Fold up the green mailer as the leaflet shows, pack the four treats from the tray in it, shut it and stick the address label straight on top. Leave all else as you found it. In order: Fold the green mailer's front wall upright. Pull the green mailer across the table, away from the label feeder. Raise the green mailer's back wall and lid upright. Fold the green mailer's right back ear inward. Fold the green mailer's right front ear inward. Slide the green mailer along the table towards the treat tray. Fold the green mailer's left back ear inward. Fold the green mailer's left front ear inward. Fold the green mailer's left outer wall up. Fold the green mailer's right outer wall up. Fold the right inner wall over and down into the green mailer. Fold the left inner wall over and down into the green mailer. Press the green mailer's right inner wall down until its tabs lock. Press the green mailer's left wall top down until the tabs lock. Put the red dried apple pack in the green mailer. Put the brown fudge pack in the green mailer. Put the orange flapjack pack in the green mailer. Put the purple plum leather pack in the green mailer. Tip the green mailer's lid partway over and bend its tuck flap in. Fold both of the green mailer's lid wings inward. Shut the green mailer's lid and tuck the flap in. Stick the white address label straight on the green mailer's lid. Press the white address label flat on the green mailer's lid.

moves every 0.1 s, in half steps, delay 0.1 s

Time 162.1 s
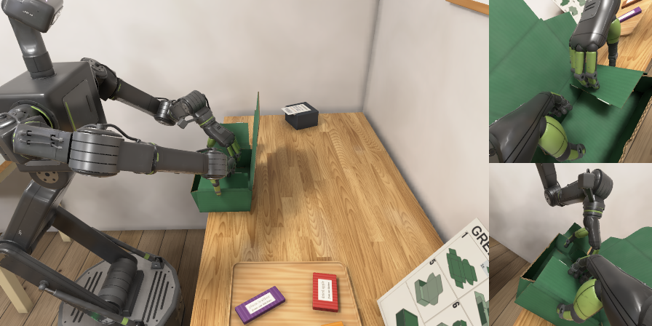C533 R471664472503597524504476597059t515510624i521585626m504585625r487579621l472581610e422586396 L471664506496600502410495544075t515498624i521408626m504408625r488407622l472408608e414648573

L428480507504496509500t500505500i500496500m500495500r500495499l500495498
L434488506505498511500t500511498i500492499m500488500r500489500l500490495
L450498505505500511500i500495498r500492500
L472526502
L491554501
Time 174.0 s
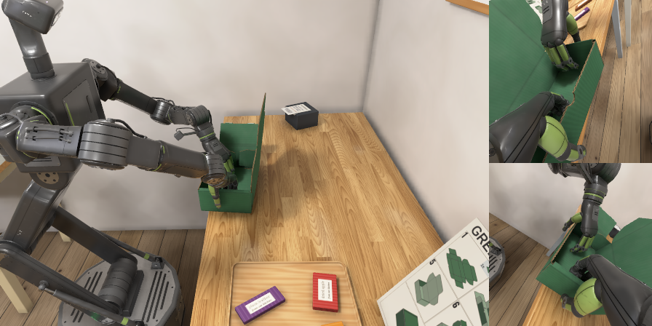C533 R471677466500600501514499599031t515528623i521574625m504574625r487574622l472571610e425586401 L465682509492599509430488571073t515497624i521409626m504409625r488408622l473407608e408650581

Rt500503500i500495500m500496500r500499500
Rt500504499i500494499r500499500
Rt500505499i500494499m500496499r500498500
Rt501506499i500493499m500495499l501498500
Rt501506499i500493499r500498500 Lt501500500
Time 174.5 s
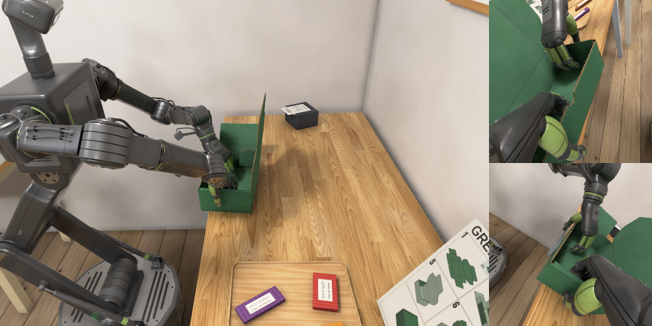C533 R471677466500600500514500599022t516533622i521571625m504571625r488573622l472570610e425586401 L465682509492599509430488571073t515497624i521409626m504409625r488408622l473407608e408650581

Rt501506499i499493499m500495499r500498500l500498500
Rt500507498i499492498m500495499l500498500
Rt500508498i499492498r500498500l500497500 Lm500501500
Rt500508498r500498500 Lt499500500
Rt501508498i500494499m500497500
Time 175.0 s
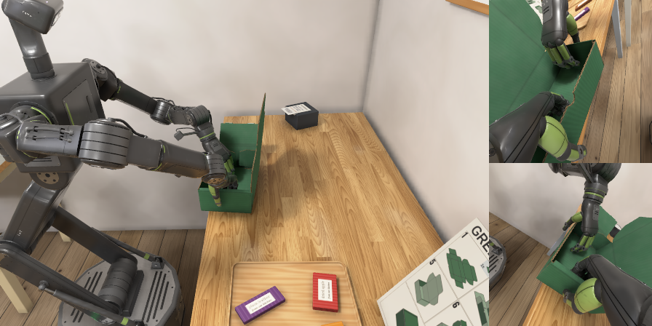C533 R471677466500600500514500599014t516537622i520565624m504566624r488570622l472566610e425586401 L465682509492599509430488571073t516497624i521409626m504409625r488408622l473407608e408650581

Rt501508498m500497500r500498500l500498500
Rt501509497i500494499
Ri500493499m500496499r500498500l500498500
Rt501512496i500492498m500496499r500498499
Rt502518493i500490497m500495498r500497499 Lt499500500
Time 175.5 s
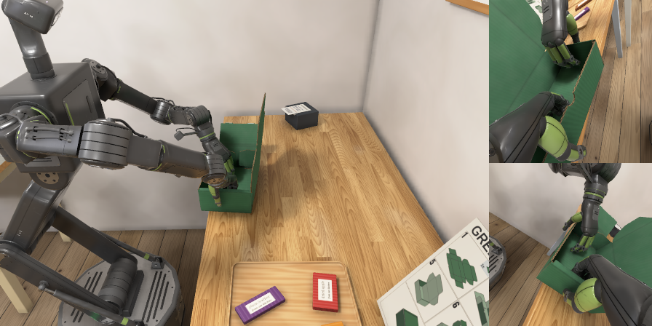C533 R471677466500600500514500599011t516538622i521563625m504564625r488567622l472563610e425586401 L465682509492599509430488571073t515497624i521409626m504409625r488408622l473407608e408650581

Rt502519492i500490496
Rt502520491i500488496m500494498l500498500 Lm500501501
Rm500494498r500498500
Rt502519491i499488496m500494498
Rt502520491i499487496m500494498
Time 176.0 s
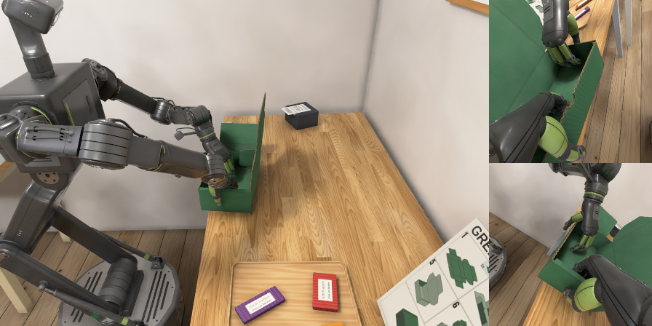C533 R471677466500600500514500599005t516541621i522561624m504562624r488564621l472561610e425586401 L465682509492599509430488571072t515497624i521410626m504410625r488408622l473407608e408650581

Rt502521490m500493498r500498500l500499500
Rt502522490i499486495l500498500 Lm501499500
Rt503524488i499485494m501492497r500498500
Rt503525488i499484494r500498500l501497499 L494498502
Rr500498500l501496499 L494482502t500499500i501499499
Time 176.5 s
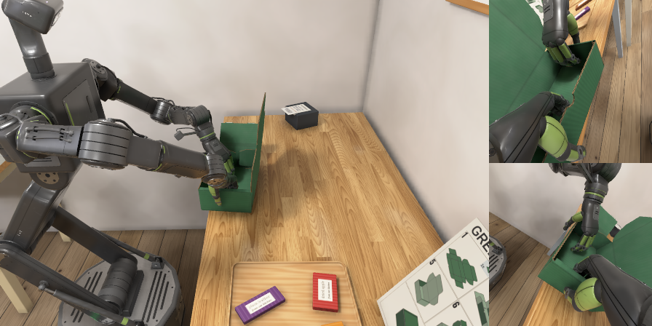C533 R471677466500600500514500599004t516542621i521560625m504561625r488562621l472560610e425586401 L465682509492599509430488571073t515497624i521409625m504410625r488408622l473407608e408650581

Rm500492497r500497499l501497499 L494458502501502502500m500499500
L492434503499504498500i500499500
L489422509498504497500i499500501
L486416519494508494500
L485422527489510491500i500502500m500501500r500501500
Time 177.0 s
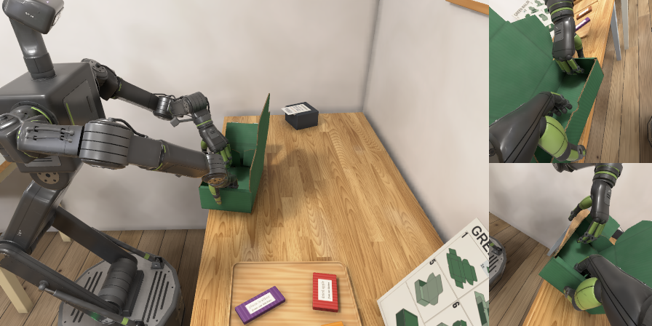C533 R471677466500600500514500599003t516543621i521561625m504561625r487560621l472559609e425586401 L463668511493599508432489573073t515497624i521408625m504409625r488408622l473407608e411646582

L481448537486512490500i500501500
L482472534487510492500
hold
hold
hold
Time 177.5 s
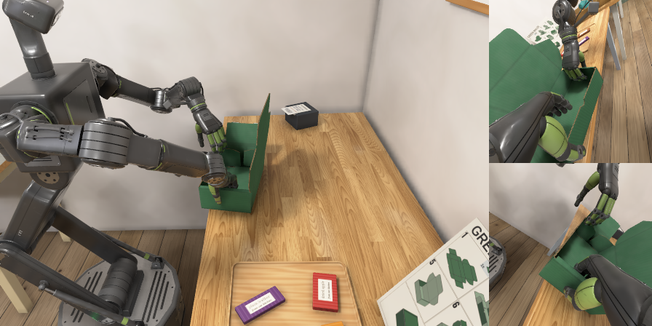C533 R471677466500600500514500599003t516543621i521561625m504561625r487560620l473559609e425586401 L460658517500600499437501578072t515497624i521410626m504410625r488409622l473407608e406643592

hold
hold
Rt501523488i499482493m500491496l500499500
L497500499
hold
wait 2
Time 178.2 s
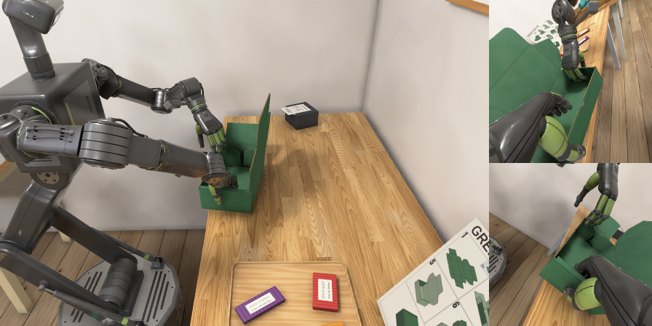C533 R471677466500600500514500599003t516543621i520561625m504561625r487560620l472559609e425586401 L460659517500600500437500578072t515497624i521410626m504410625r488409622l473407608e406643592

L483498528491506494500t500497500r500501500l500501501
L466498557482514488500t501491500i500503500m500502500r500503500l500503501
L455496576478516486500t500495500i500501500m500501500
L454498582479514487500t501487500i500507500m500505500r500503500l500502500
L461500582479514487500t500498500i500501500m500501500
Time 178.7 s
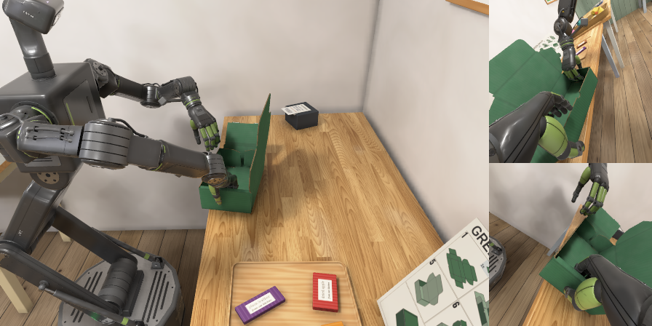C533 R471677466500600500514500599003t516543621i520561625m504561625r487560620l472559609e425586401 L453659528508599487445515582064t515490624i521411626m504411625r488412622l473412610e392642604

L471500579479516487500t500492500i500504500m500503500r500502500
L487502581478514488500t499506500i500500499e417462541
L500504582477510487500i500501500l499496499
L509512588475508488500t500507500
L515518591475508488500
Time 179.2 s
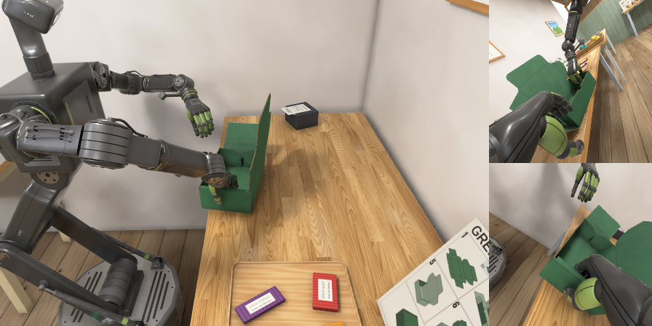C533 R471677466500600500514500599003t516543621i520561625m504561625r487560620l472559609e425586401 L449659550517592466458538582060t515490625i521415625m504414625r488414622l473413610e367631618

L522522586473510489500l499497499
L525524577473510489500
L530522555475508488500
L533520531476510490500
Rt500523488l499499500 L544516512477512491500
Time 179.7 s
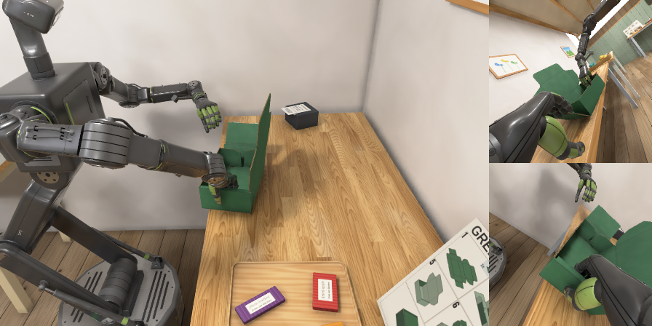C533 R471677466500600500514500599003t516543621i520561625m504561625r487560620l472559609e425586401 L457665569524579443470562573062t515492624i521415626m504414625r488414622l473411609e366643611

L555512499478512493500
L568510490479510495500
Rl500501500 L575508486481510493500
L565504485487508494500
L546500486491506497500
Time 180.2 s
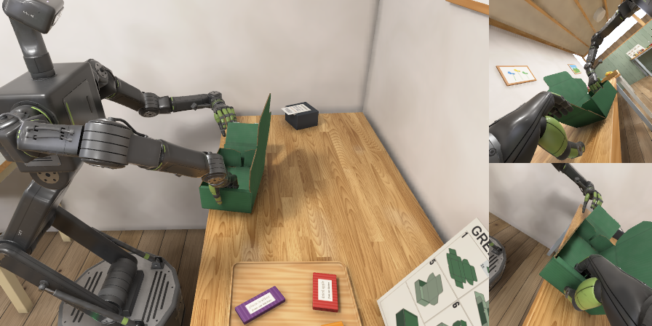C533 R471677466500600500514500599003t515543621i520561625m503561625r487560620l471559610e425586401 L474668568522564426481577561062t515492624i521415626m504414625r488414622l473411609e389649599

Rr500499500l501498499 L522498490
hold
L497498499
hold
L502498499
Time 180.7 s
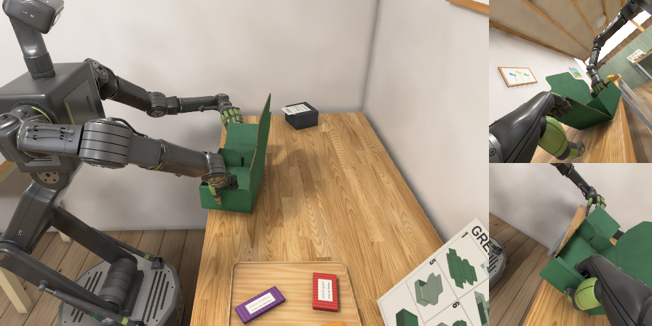C533 R471677466500600500514500599003t515543621i520561625m503561625r487560621l472558609e425585401 L478668567521562424483579559062t515492624i521415626m504414625r488414622l473411609e398647595

L512494492
L520490484503498501500
L525484476506494501500
L523480470
L515476466503502501500
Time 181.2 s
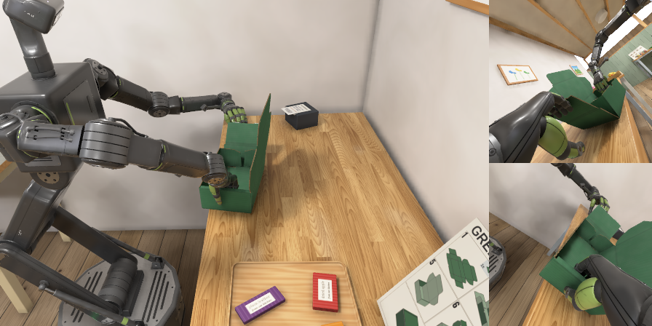C533 R471677466500600500514500599003t515543621i520561625m503561625r487560621l472558609e425586401 L483666564523564426481577561062t515492624i521415626m504414625r488414622l473411609e401647593

L506472462500508500500
L498470458497510499500
Rm501491496r501498500l499499500 L496468455496512498500
L498468453496512498500e517494489
L499472452499512498500i500499500
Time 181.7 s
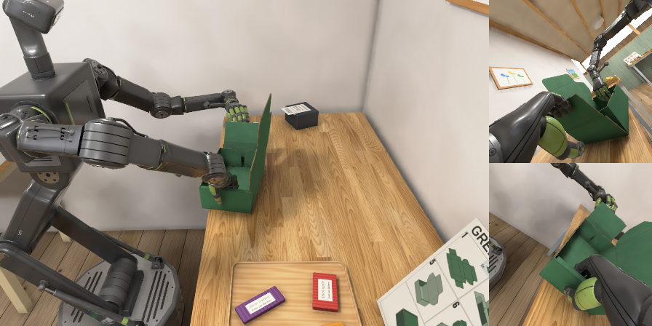C533 R471677466500600500514500599003t515543621i520561625m504561625r488560621l471558609e425586401 L484659553517562424486578561062t515492624i521415626m504414625r488414622l473411609e404647590

L497484452500514500500
L495492450500516500500
L497494445500516500500
L494496441502516499500
Rt500523489r500497499l501500500 L494496441504516499500
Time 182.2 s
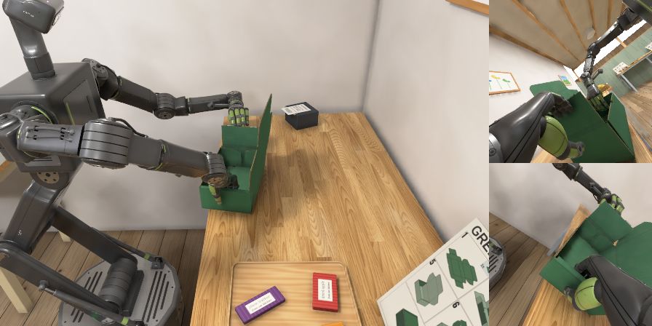C533 R471677466500600500514500599003t515543621i520561625m504560625r488560621l471558609e425585401 L484656540506562422495578562062t515492624i521415626m504414625r488414622l473411609e409645585

L495496446504516499500i501499499
L497496459507514500500
Rt500523488l501499500 L496498469510512501500i501497500
L497498478516510499500
L498498482522510497500i500497500
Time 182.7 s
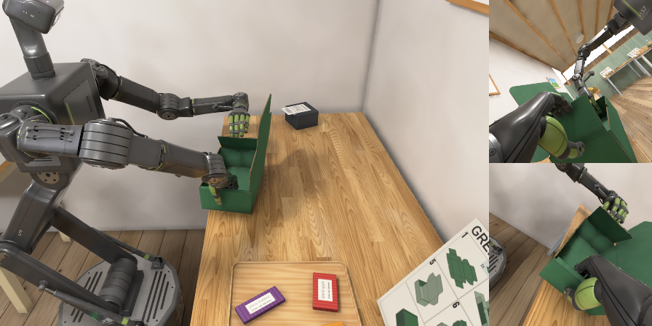C533 R471677466500600500514500599003t515542622i520561625m504560625r488559621l472558609e425585401 L483656529496567426503574567062t515492624i522415625m504414625r488414622l473411609e415643579

L498500487525508498500
L498502487525508498500
L498504487525508498500i499498500
L499504488524508496500
L498504489526506495500i499500501
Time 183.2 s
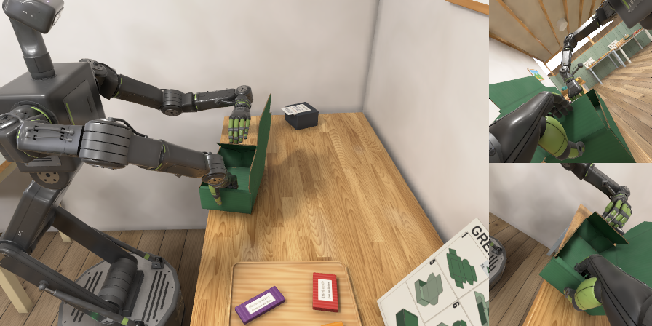C533 R471677466500600500514500599003t515542622i520561625m504560625r488559621l472558609e425585401 L483658526492582444511557581063t515492624i521413625m504414625r488414622l473411609e419639578

L497504488526506495500
L498506489526506495500i500502501e512480499
L498508489524504496500
L497506492519502497500i500503500
L497504495515502497500
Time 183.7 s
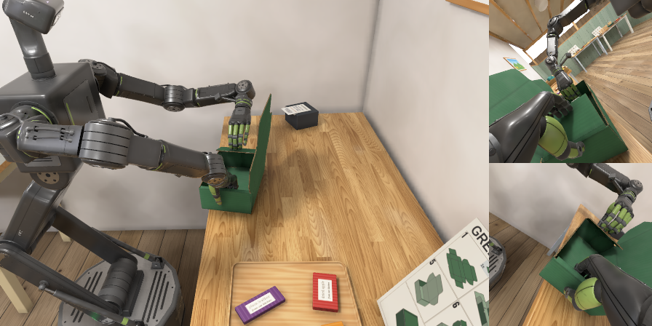C533 R471677466500600500514500599003t515542622i520561625m504560625r488559621l472558609e425585401 L483660524493593463517537591063t515492624i521412626m504414625r488414622l472411609e422634578

Rl499500500
L497500499i500502500
hold
hold
L499504498504502499500i501502499
L498508497509502496500
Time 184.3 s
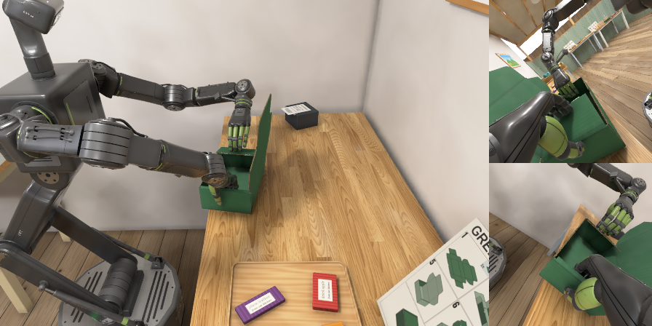C533 R471677466500600500514500599003t515542622i520561625m504560625r488559621l471558609e425585401 L483661524494594468518533593062t515492624i521415626m504414625r488414622l472411609e423634577

L497512495514502496500
L497516495517502496500i500498500m499501500
L497516495513502498500
L498516497
L499514498504500499500
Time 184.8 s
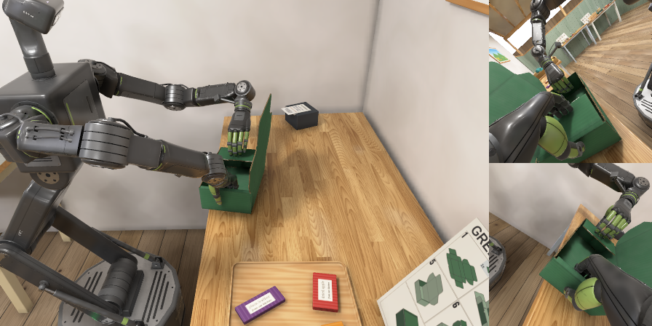C533 R471677466500600500514500599003t515542622i520561625m504560625r488559621l471558609e425585401 L483664523495598478520522595062t515492624i521415625m504414625r488414622l472411609e424633576

L497510499
L497504499
Lm500502501
hold
hold
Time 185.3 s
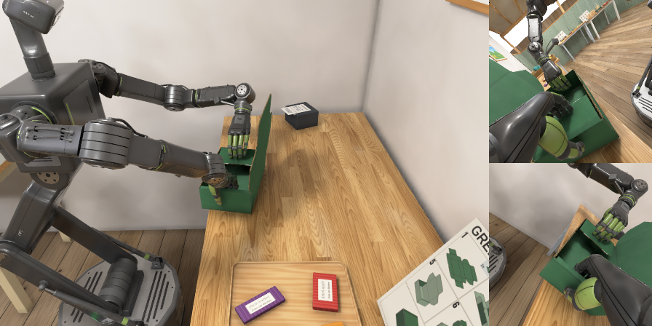C533 R471677466500600500514500599003t515542622i520561625m504560625r488559621l471558609e425585401 L483667523496598480520520596062t515492624i521415625m503414625r488414622l472411609e424634576

L497504499502500499500m501502500
L497510499
L499516498504500499500
L498520497506500498500
Rr500498499l501500500 L496522498506500498500m500500499
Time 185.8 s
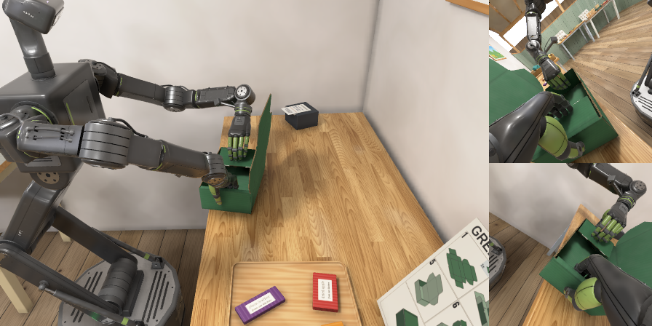C533 R471677466500600500514500599003t515542622i520561625m504560625r488559621l471558609e425585401 L483669523496598481520519596062t515492624i521415625m504416625r488414622l472411609e423634576

L496522498504500499500m500499500
L497516499504500499500
L497510499
L498506501
hold
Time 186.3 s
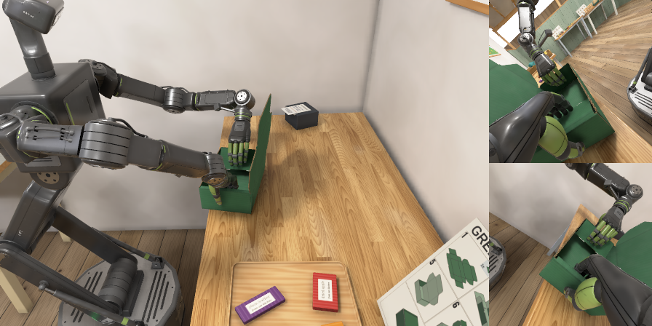C533 R471677466500600500514500599003t515542622i520561625m504560625r488559621l472558609e425585401 L483674523497599485521515597062t515492624i521415625m504414625r488414622l472411609e423635575

hold
hold
L498500501502500499500t500497500i500503500r500507500l500508500
L499500503504500499500t500492500i500505501m500502500
L499502506506500498500
L500504507506500498500t500494500i499505500m500503500r500501500l500502499
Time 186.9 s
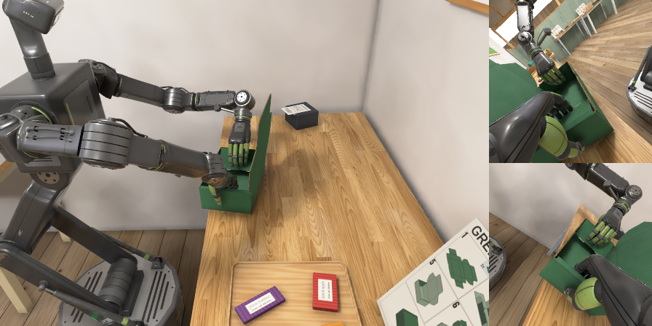C533 R471677466500600500514500599003t515542622i520561625m504560625r488559621l472558609e425585401 L483675523497599486521514597059t515489625i521416625m504415625r488418622l473418610e423635575

L501504509506500498500t500495500i499506500m500503500r500501500l500502500
L501504509506500498500t500496500m500504500l500502500
L503504508506500498500t500496499i500506499m500504499l500503500
L502504506506500498500t500496499i500507499m500504499l500503500
L500502507506500498500t500496499i500507499m500504499r500501500l500503500
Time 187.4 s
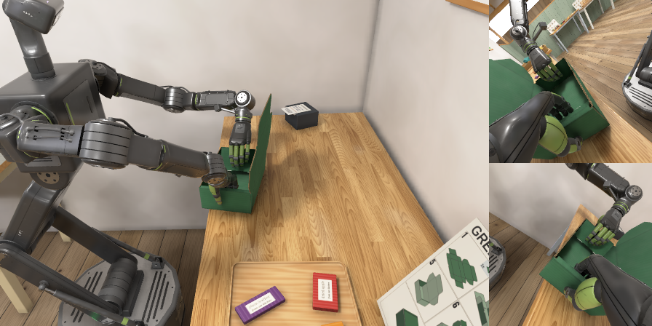C533 R471677466500600500514500599003t515542622i520561625m504560625r488559621l472558609e425585401 L484676525498600492521508597048t515482624i521419626m504418625r488420622l472421609e423635575

L499502510506500498500i500506500m500504500l500503500
L501500512508500497500t500498500i500506500
L499500510508500497500t500498500i500506500m500503500r500501500l500502500
L500498507506500498500t500498500m500503500l500502500
L499498506504500499500t500497500i500506499m500503500l500503500
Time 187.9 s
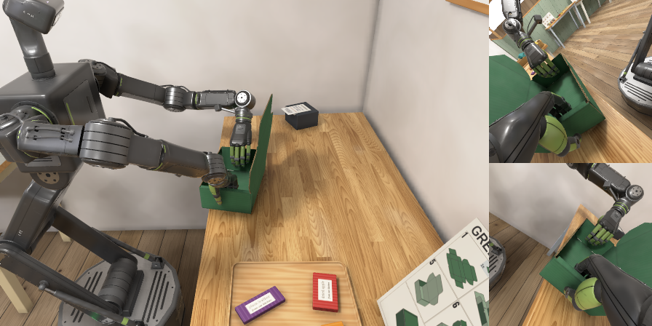C533 R471677466500600500514500599003t515542622i520561625m504560625r488559621l472558609e425585401 L485677527500600498521502598039t515477624i521423625m505422625r488421622l472425609e424634575

Lt500497500i500506499m500503500r500501500
Lt500496500i500507499m500504500l500502500
Lt500495499i500507499r500502500l500502500
L497498499t500494499i500507499m500504500l500502500
Lt500493498i500508499m500504499l500503500
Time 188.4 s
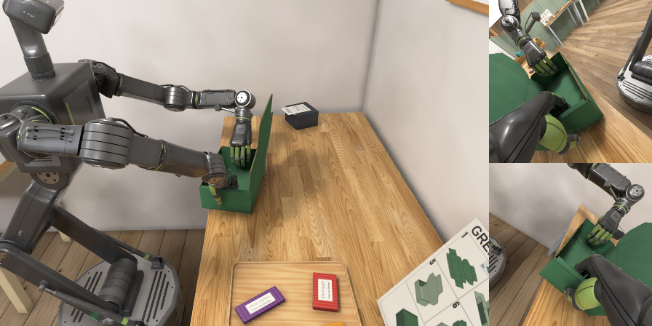C533 R471677466500600500514500599003t515542622i520561625m504560625r488559621l472558609e425585401 L485678528500600500521500598031t516473623i521428625m505426625r488422622l472429609e424634575

Lt500494499i500508499m500504499r500502499
Lt500494499i500508499m500504499l500503500
Lt501494499i500508499m500504500r500502500
Lt501493498i499508498m500504500l500503500
Lt501491498i499509498m500505500r500501500l500503500
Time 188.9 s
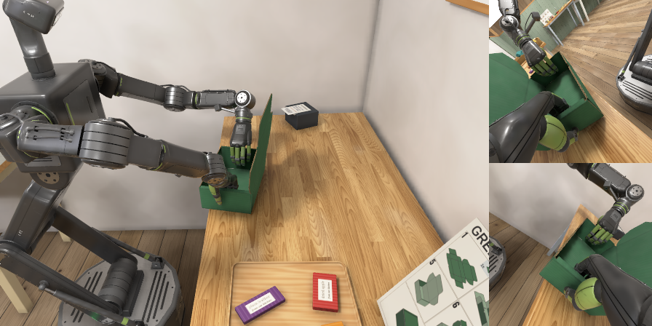C533 R471677466500600500514500599003t515542622i520561625m504560625r488559621l472558609e425585401 L485678528500600500521500598018t516465622i521433625m505432624r488425621l472433609e424634575

Lt501490497i499510498r500502500l500503500
Lt501488497i500511498m500505499
Lt501487495i500512497m500506498r500502500l500502500
Lt501485494i500513496m500506498r500502500l501502500
Lt501483494i499513496m500507498r500503500l501503500
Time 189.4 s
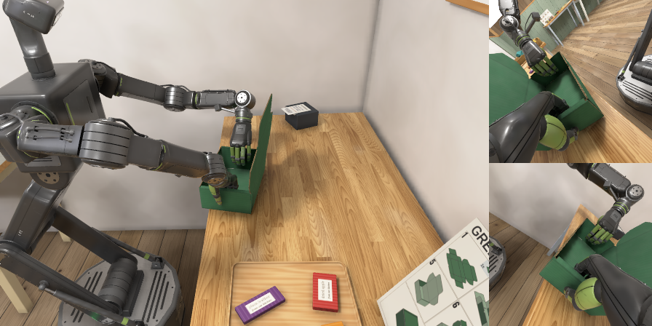C533 R471677466500600500514500599003t515542622i520561625m504560625r488559621l472558609e425585401 L485678528500600500521500598015t516465623i521435626m505434625r488427621l472436609e424634575

Lt501483493i499514496l501502500
Lt502482493r500503500l500502500
Lt502480492i500514496m500506498r500503499
L497494499
Lt502478491i499514495m500507498r500503499l500502499
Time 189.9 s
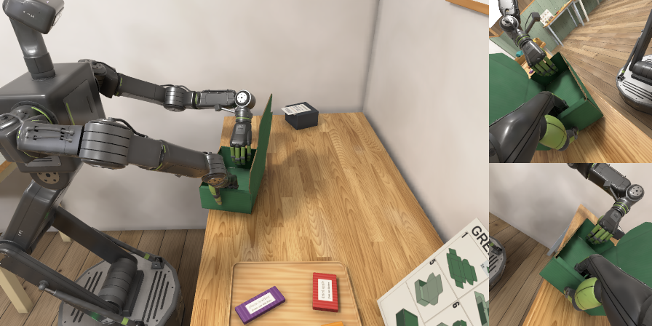C533 R471677466500600500514500599003t515542622i520561625m504560625r488559621l472558609e425585401 L485678528500600500521500598012t516464622i521437625m504436625r488431621l472438609e424634575

L497496499t502477490i499515495m500507498
Lt502476490i499516495m500507498
Rm501493497r499499500l500499500 Lt503477489i500515495m500506498r500501500
Lt503477489i499515495m500506498r500501500l500501500
Lt503475488i499516494m500507498
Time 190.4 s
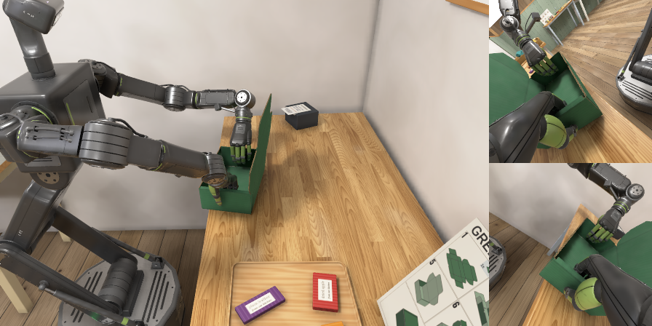C533 R471677466500600500514500599003t515542622i520560625m504560625r487559621l472558609e425585401 L485677529500600500521500598004t516460622i521441625m504440624r488434620l472439609e424634575

R498496501 Lt503474487m500508497r500501500l500502500
R502492496 L499492491500498500500i499517493r500501500
R507488488500498500500e495512489 L499488484500496500500
R513488477502494499500 L499488474500494500500
R517492467500492500500 L501492466500492500500r500501500l501502500
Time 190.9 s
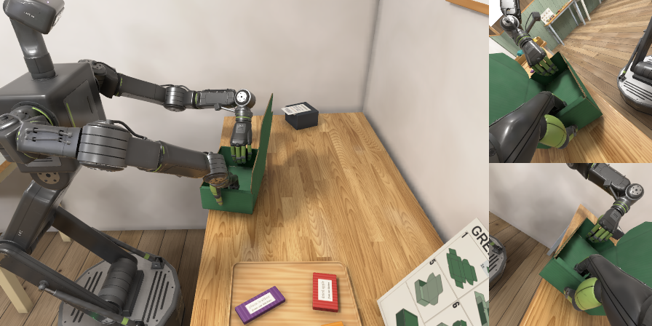C533 R472676464500600500513500599003t515542622i520560625m505560625r487559621l472557609e424586400 L485676527500600500519500598004t515460622i521442625m504440625r488436620l472440609e424634575

R522492464500492500500 L503492462499492498500
R523494466500492500500 L502494463499492498500
R522496464500490500500 L502496463500490500500
R522496464500490500500 L500496461500490500500t503473486r500501500l500503499
R522498464500492500500 L503496462499492498500e508496483
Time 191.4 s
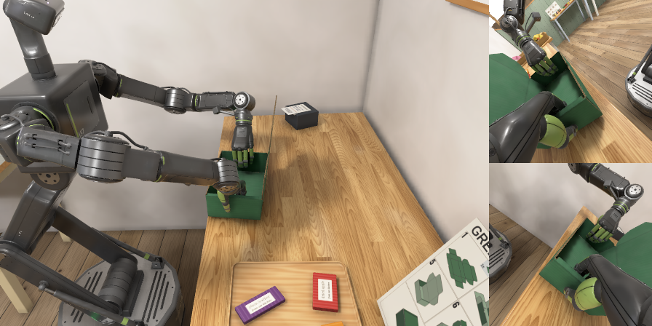C533 R478675454500600500505500600003t515542622i520560625m505560625r487559621l472557609e423591397 L486676518499600500512500599004t515460622i521442625m504441624r488437620l472440609e425635571

R522498464499492498500 L503498462499492498500
R523500466499490498500 L503500462500490500500
R519502468500490500500t499523488i500483493m500493497r501498499l500501500 L501502466500490500500
R513506477500492500500 L501504473499492498500
R509506484 L499508481
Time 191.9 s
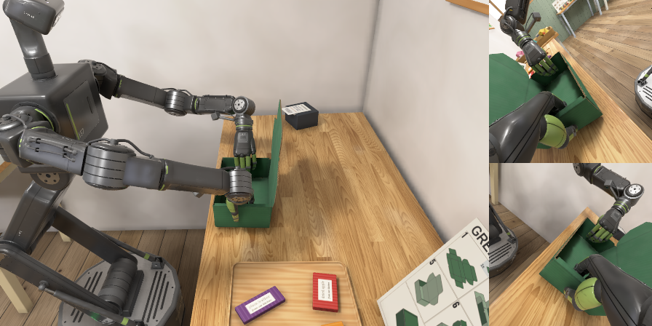C533 R485676444500600500497500600003t515542622i521560625m505560625r487559621l472558609e424596398 L488676508499600500504500600004t515460622i520442625m504441624r488437620l471440609e426635567

R504504495l500499500
L498500497
R498498504500498500500
L497498499500498500500
hold
